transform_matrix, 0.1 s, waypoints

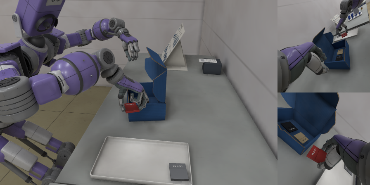R 536 -182 889, 1 1 -100, 96 28 1, 47, tips 14 13 124, 23 76 126, 6 76 125, -10 42 56. L 512 214 965, 20 -27 -94, -57 75 -34, 26, tips 15 -26 124, 24 -67 125, 6 -67 125, -10 -40 66. Base. Camera 579 -956 1300, -2 91 -41, 100 3 1
right matrix: -0.280 0.960 0.013 0.536 0.960 0.280 0.006 -0.182 0.002 0.015 -1.000 0.889; gripper: 0.047; thumb: 0.014 0.013 0.124; index: 0.023 0.076 0.126; middle: 0.006 0.076 0.125; ring: -0.010 0.042 0.056
left matrix: -0.793 -0.574 0.205 0.512 -0.609 0.746 -0.269 0.214 0.002 -0.338 -0.941 0.965; gripper: 0.026; thumb: 0.015 -0.026 0.124; index: 0.024 -0.067 0.125; middle: 0.006 -0.067 0.125; ring: -0.010 -0.040 0.066
base: 0.000 0.000 0.000

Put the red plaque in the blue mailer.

right matrix: -0.242 0.970 0.012 0.524 0.970 0.242 0.006 -0.112 0.003 0.013 -1.000 0.889; gripper: 0.033; thumb: 0.016 0.029 0.122; index: 0.023 0.068 0.124; middle: 0.006 0.069 0.124; ring: -0.010 0.042 0.057
left matrix: -0.789 -0.580 0.202 0.512 -0.614 0.741 -0.271 0.214 0.007 -0.338 -0.941 0.965; thumb: 0.015 -0.025 0.124
